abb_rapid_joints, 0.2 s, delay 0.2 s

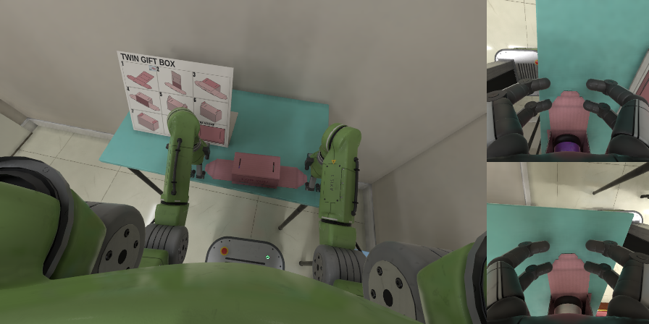R joints 1 -39 77 69 129 136 -52, 409 -206 838, 0 0 -100, -100 0 0, 49, tips 18 -32 132, 18 32 131, -18 32 131, -18 -32 131. L joints 2 -34 66 80 59 -146 -123, 402 212 843, 0 0 -100, 100 0 0, 49, tips 18 32 131, 18 -32 131, -18 -32 131, -18 32 131. Torso joints 691. Base. Camera 94 8 1518, 45 6 -89, 13 -99 0
T_ROB_R: MoveAbsJ [1.4,-39.2,77.0,69.0,129.2,135.5,-52.3], vmax, fine, tool0;
T_ROB_R: g_MoveTo 48.7;
T_ROB_R: Set_thumb [18.4,-32.2,131.6];
T_ROB_R: Set_index [18.4,32.4,131.3];
T_ROB_R: Set_middle [-18.4,32.2,131.0];
T_ROB_R: Set_ring [-18.4,-32.1,130.9];
T_ROB_L: MoveAbsJ [2.5,-33.8,65.7,80.0,58.8,-146.3,-123.4], vmax, fine, tool0;
T_ROB_L: g_MoveTo 48.5;
T_ROB_L: Set_thumb [18.4,32.5,131.3];
T_ROB_L: Set_index [18.4,-32.1,131.0];
T_ROB_L: Set_middle [-18.4,-32.0,131.1];
T_ROB_L: Set_ring [-18.4,32.1,131.1];
Set_torso [691.2];
Set_base [0.0,0.0,0.0];

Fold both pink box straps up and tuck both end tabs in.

T_ROB_R: MoveAbsJ [1.4,-37.7,73.6,69.1,131.2,132.5,-50.2], vmax, fine, tool0;
T_ROB_R: g_MoveTo 48.5;
T_ROB_R: Set_thumb [18.4,-32.3,131.7];
T_ROB_R: Set_index [18.4,32.3,131.0];
T_ROB_R: Set_middle [-18.4,32.5,131.4];
T_ROB_R: Set_ring [-18.4,-32.5,131.1];
T_ROB_L: MoveAbsJ [2.3,-30.5,60.0,80.3,54.8,-141.2,-127.2], vmax, fine, tool0;
T_ROB_L: g_MoveTo 48.8;
T_ROB_L: Set_thumb [18.4,32.6,131.2];
T_ROB_L: Set_index [18.4,-32.9,131.1];
T_ROB_L: Set_middle [-18.4,-32.9,131.4];
T_ROB_L: Set_ring [-18.4,33.0,131.4];
